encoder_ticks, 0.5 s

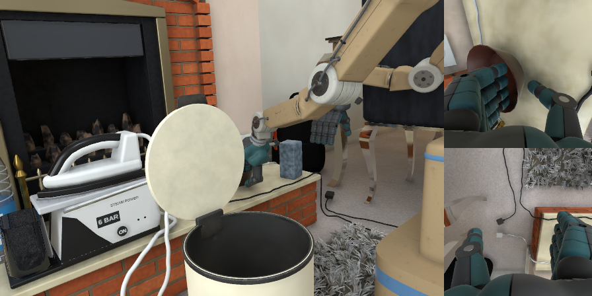R joints 50 15 69 15 -101 -81, 661 -242 152, 0 0 -100, 0 100 0, 156, tips 0 -96 181, 43 93 184, 14 93 184, -14 93 184, -43 93 184. L joints 54 6 38 2 -41 10, 791 167 44, 53 -3 -85, -85 5 -53, 42, tips 0 35 180, 43 -33 183, 14 -33 183, -14 -33 183, -43 -33 183. Torso joints 139. Camera -122 925 443, 79 -57 -23, -60 -80 -7
2617,2217,2838,2215,899,1130,156,0,-96,181,43,93,184,14,93,184,-14,93,184,-43,93,184,2668,2113,2478,2075,1577,2158,42,0,35,180,43,-33,183,14,-33,183,-14,-33,183,-43,-33,183,139

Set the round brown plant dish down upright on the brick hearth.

2617,2217,2838,2215,900,1130,156,0,-96,181,43,93,184,14,93,184,-14,93,184,-43,93,184,2546,2103,2818,2058,1356,2148,44,0,36,180,43,-34,184,14,-33,183,-14,-33,183,-43,-34,184,140
